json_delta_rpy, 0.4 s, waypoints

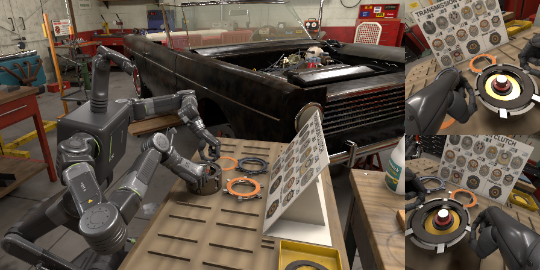R 458 -134 66, 8 33 -94, 98 -18 1, 0, tips 17 41 106, 19 51 107, 7 44 69, -10 41 61, -21 40 55. L 487 24 66, -4 -34 -94, -98 18 -2, 0, tips 17 -41 106, 20 -50 107, 7 -44 68, -10 -42 60, -21 -41 54. Base. Camera 589 -1014 642, -11 91 -40, 99 11 -3

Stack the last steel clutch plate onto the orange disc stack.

{"right": {"position": {"x": 1.9, "y": 1.5, "z": 19.7}, "rotation": {"roll": 0.1, "pitch": 0.9, "yaw": 0.0}, "thumb": {"thumb_x": 0.9, "thumb_y": 1.7, "thumb_z": -0.9}, "index": {"index_x": 0.0, "index_y": -0.7, "index_z": -0.3}, "middle": {"middle_x": 0.0, "middle_y": 0.0, "middle_z": 0.2}, "ring": {"ring_x": 0.0, "ring_y": 0.0, "ring_z": 0.3}, "little": {"little_x": 0.1, "little_y": 0.0, "little_z": 0.3}}, "left": {"position": {"x": 0.6, "y": -2.0, "z": 18.8}, "rotation": {"roll": -0.3, "pitch": -1.6, "yaw": 0.0}, "thumb": {"thumb_x": 0.9, "thumb_y": -2.5, "thumb_z": -1.4}, "index": {"index_x": 0.3, "index_y": 1.8, "index_z": -0.9}, "middle": {"middle_x": 0.0, "middle_y": 0.3, "middle_z": -0.5}, "ring": {"ring_x": 0.0, "ring_y": 0.1, "ring_z": -0.6}, "little": {"little_x": 0.3, "little_y": 0.0, "little_z": -0.7}}, "base": {"forward": -0.3, "left": 0.0, "turn_left": 0.0}}
